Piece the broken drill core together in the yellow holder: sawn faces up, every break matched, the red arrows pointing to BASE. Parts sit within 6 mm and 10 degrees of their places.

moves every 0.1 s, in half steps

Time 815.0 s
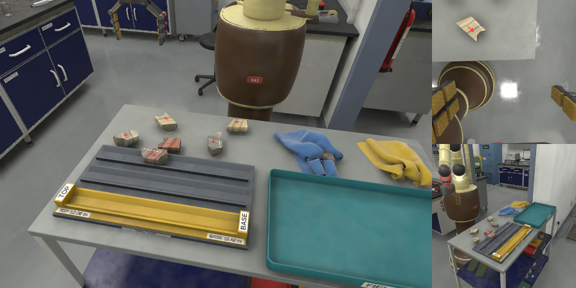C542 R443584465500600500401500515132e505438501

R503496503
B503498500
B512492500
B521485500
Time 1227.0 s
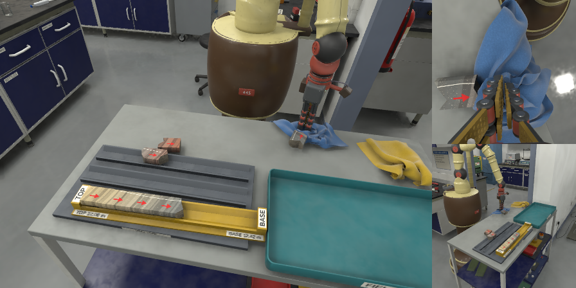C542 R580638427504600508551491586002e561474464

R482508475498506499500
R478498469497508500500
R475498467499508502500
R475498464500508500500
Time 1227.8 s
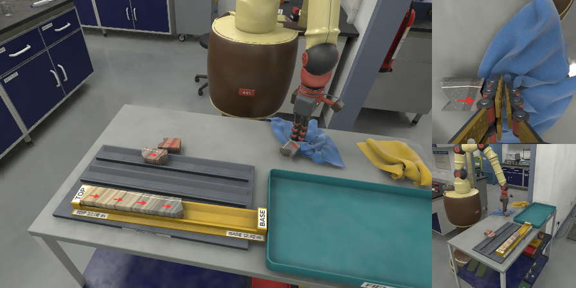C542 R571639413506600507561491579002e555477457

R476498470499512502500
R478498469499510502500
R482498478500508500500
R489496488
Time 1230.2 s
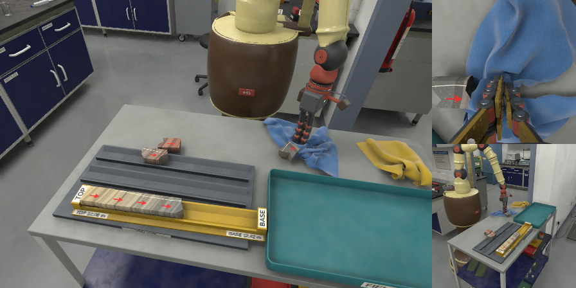C542 R574641413495600494565508576002e561477461

R497508503
R497510503
hold
hold
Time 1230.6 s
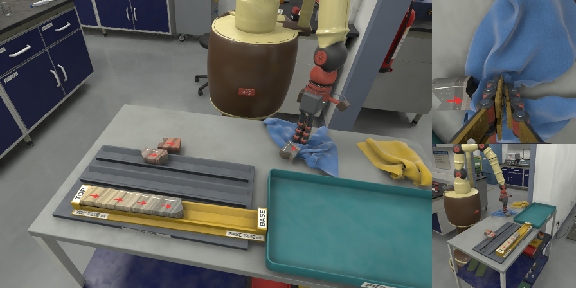C542 R574641413495600493565508576002e561478460

R497510503500500500514
R497512500500500500512
R494510498
R493510496500500500520
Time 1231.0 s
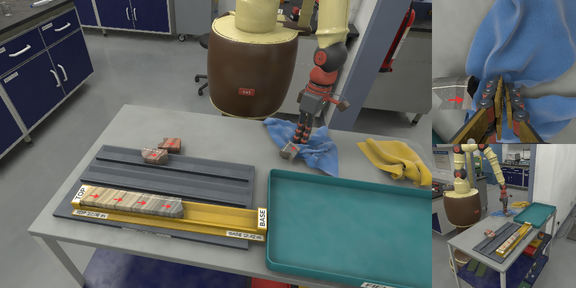C542 R573641412495600493565508576003e561478460

R490510497
R488508498499500502526
R490508497e498514496
R490510497502500501521
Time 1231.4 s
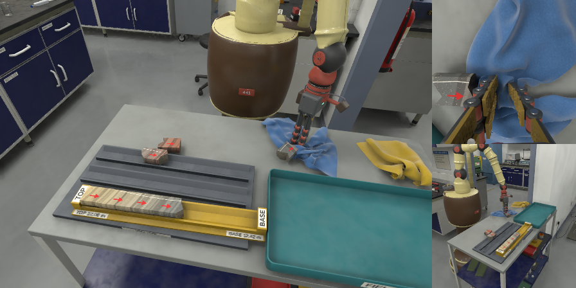C542 R572641411495600493565508576029e561478460

R488510495
R489506494499500502509
R490506497
R490504497500500500507
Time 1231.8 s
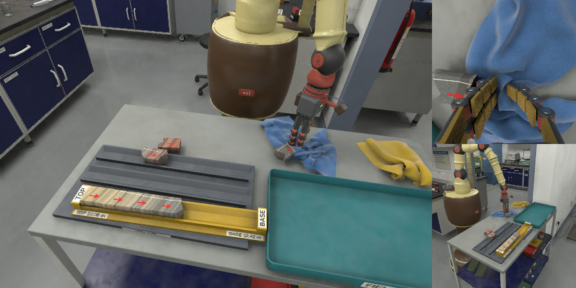C542 R571642409494600493565509576045e560479459

R490504497
R493502496
hold
hold
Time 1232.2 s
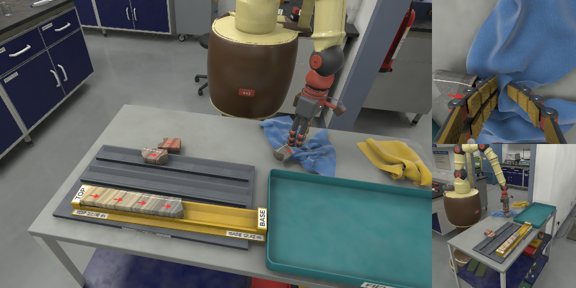C542 R570642409495600494565508576047e559479458

hold
R502496507500500500490
R505490512500500500490
R509486515500500500490
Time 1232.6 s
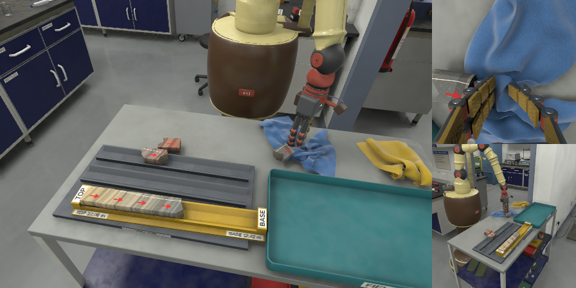C542 R570641410495600494565508576047e559479459

R509484515
R505488509
R499494504500500500490
R499496502500500500490
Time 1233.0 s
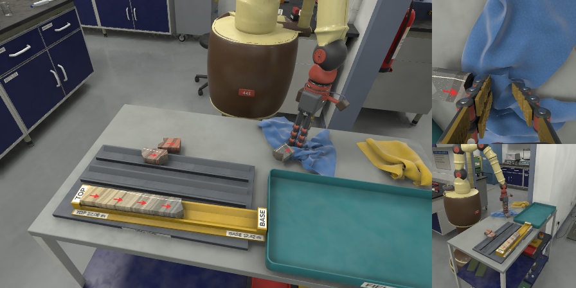C542 R572639411494600493565509576036e560477461

R499498502500500500490
hold
hold
hold
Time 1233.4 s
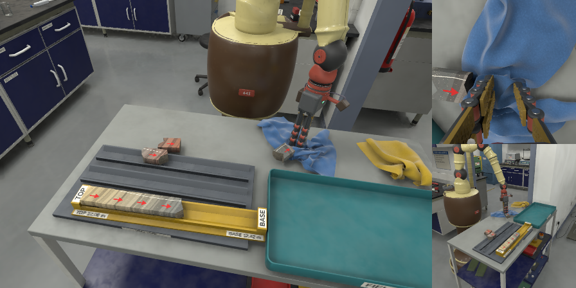C542 R572640411494600494565509576030e560477461

R499476502500500500536
R500456500
R500440497
R496438499498498499500
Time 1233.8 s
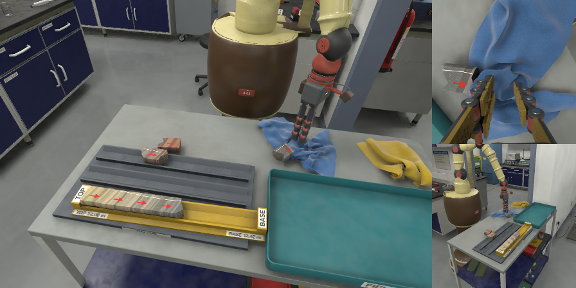C542 R572632411494600493565509576030e559472465

R491444492498484496500
R485456487499466494500
R478474482500452490500
R477486478499444489500
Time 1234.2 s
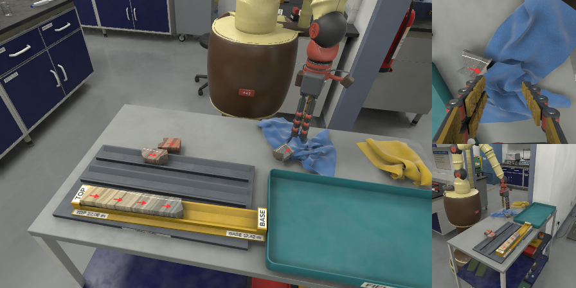C542 R569623408502600492543507590061e554466468

R475492477500440487500
R475490477500440487500
R474490478502438488500
R472490480502436488500
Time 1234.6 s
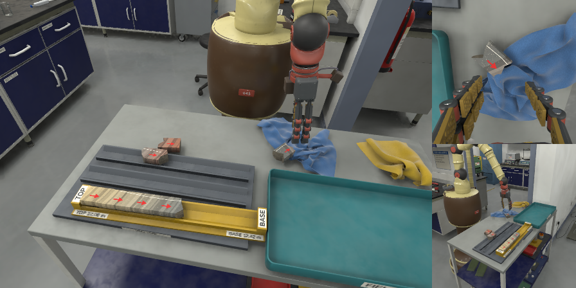C542 R564622402514599496501504600066e547467466

R474490478505436488500
R474490478506438489500
R475490477508440491500
R474490481508444491500
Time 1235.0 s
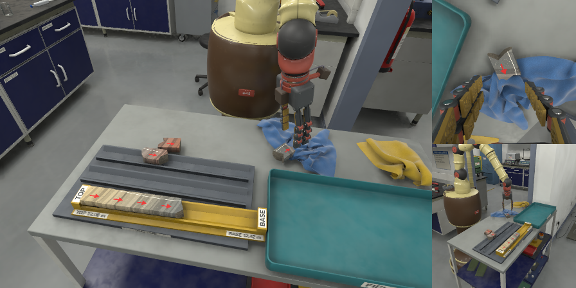C542 R559621398521597509458501591066e542471459

R480492486505456494500
R485492493504470495500
R491496498501484498500
R496496499500494500500
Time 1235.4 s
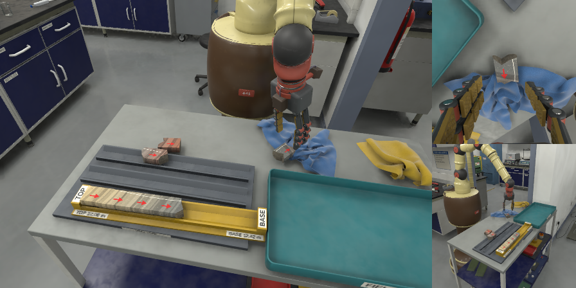C542 R556620395521597515441500581066e540474455

hold
hold
R496502499505498494503
R491508498510498488500
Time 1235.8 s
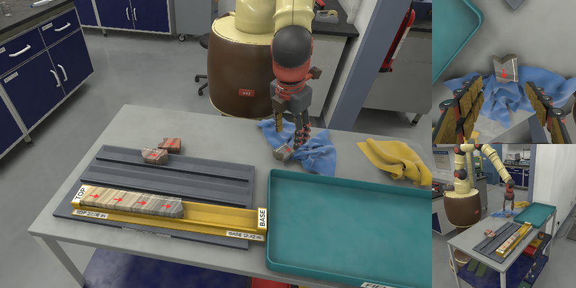C542 R556621395523596518440500580066e540475453

R487516494515496479500
R485520493520494472500
R484524492524494468495
R481526492524494468500
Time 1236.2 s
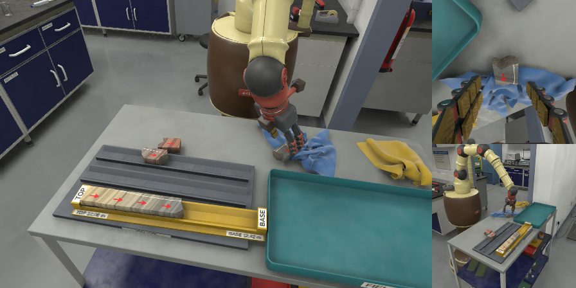C542 R553625393540585533437500578069e533486442

R482524493524494471500
R487520497522494474505
R497522503515496481500
R507526511508500491514
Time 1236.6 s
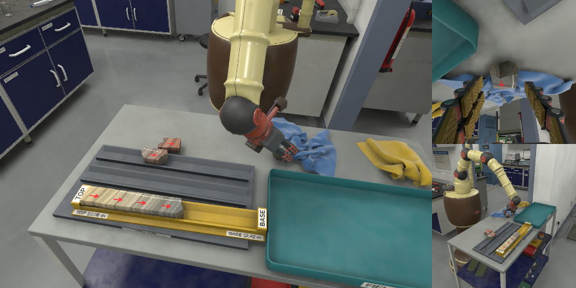C542 R551631392552572546434500575064e526501431

R514526514
R516524515
R513522516
R508520512498500499503
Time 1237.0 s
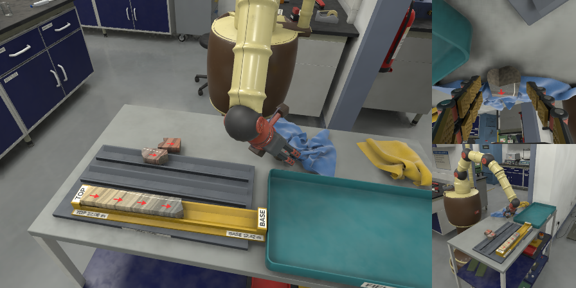C542 R554637395552572546434500575073e527505429

R504510508498500499494
Re502518501
hold
hold
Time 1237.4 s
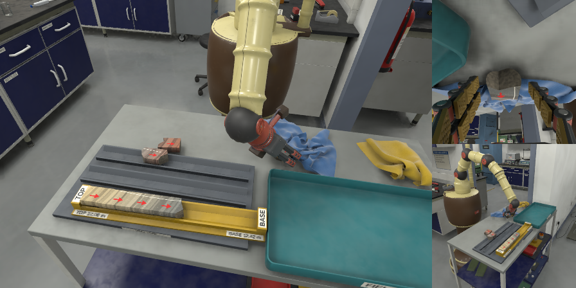C542 R555638396553572546434500575072e527506430

hold
hold
hold
R499498502500500500460
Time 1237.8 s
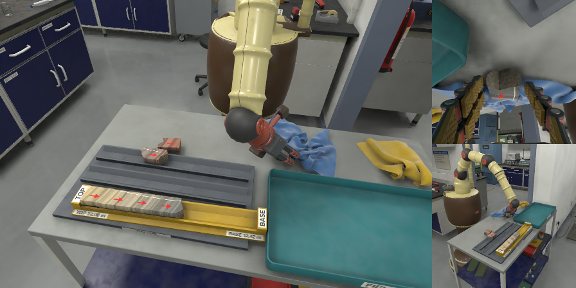C542 R555638396553572546434500575063e527506430

R497498503500500500460
R497496503500500500460
R499496502500500500460
R500496503500500500460
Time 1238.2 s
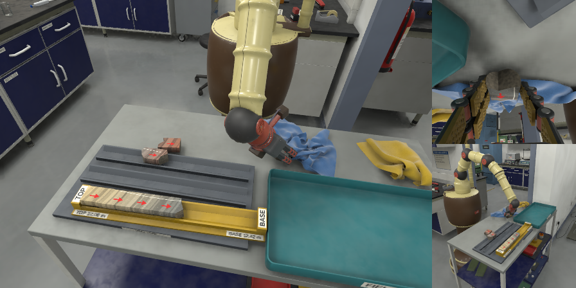C542 R555638396552572546434500575047e527506430

R500496503500500500490
R499496502500500500490
R499496502500500500490
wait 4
R499482502
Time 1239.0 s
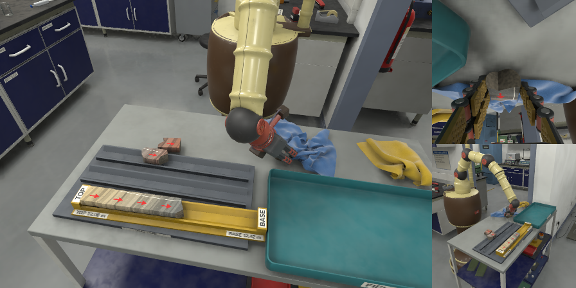C542 R555638396552572546434500575046e527506430

R499466502497498500500
R503456500491494508500
R510454503483488517500
R517450504473482530500e553424552
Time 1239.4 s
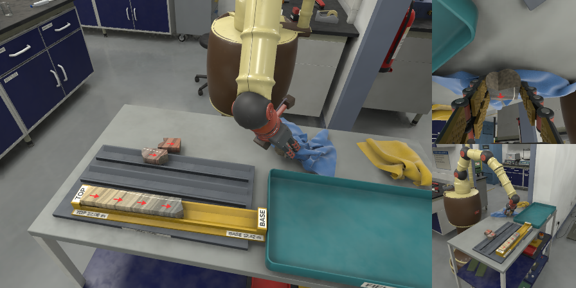C542 R556631395546578543431501573046e531497434

R525446505464476538500e567412573
R528444507457472540500
R529442506453470539500
R526444503452468533500
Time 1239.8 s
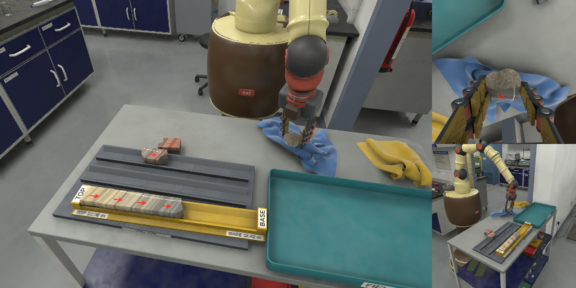C542 R561620397515596522419499559046e545477453

R523446498454464527500
R519460492468452517500
R519474487481440508500
R515484481490434502500
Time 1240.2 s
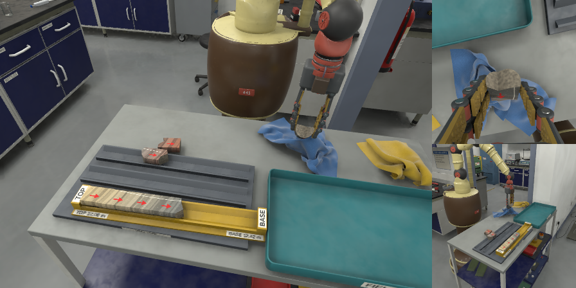C542 R566613395498600498404499528046e551468467

R514484483492432501500
R514482486490432500500
R516480487490434497500
R516480487490434497500
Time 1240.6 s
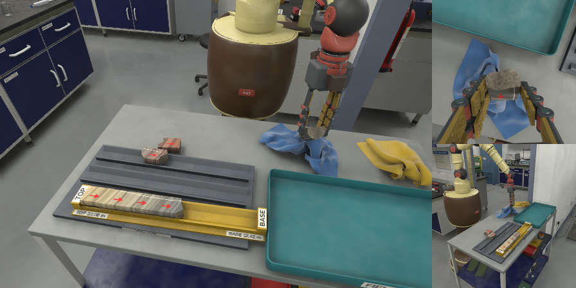C542 R570610391501600492402499479046e552466469

R514482486490434497500
R514484486491432495500
R513484487494432495500
R513484487494432492500
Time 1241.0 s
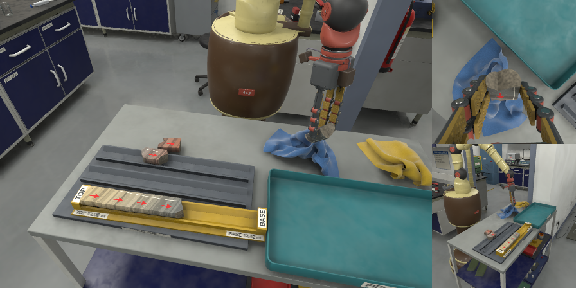C542 R573607388508599488420499440046e550466470

R514486486492434491500
R511492480488440483500
R509502476484446472500
R503514471482458459500
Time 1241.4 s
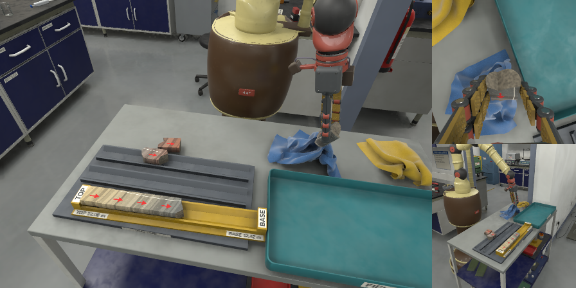C542 R576607384526596488459500409046e547469468

R498520467479470449500
R497524466482478444500
R497524466483480445500
R496526473487484456500
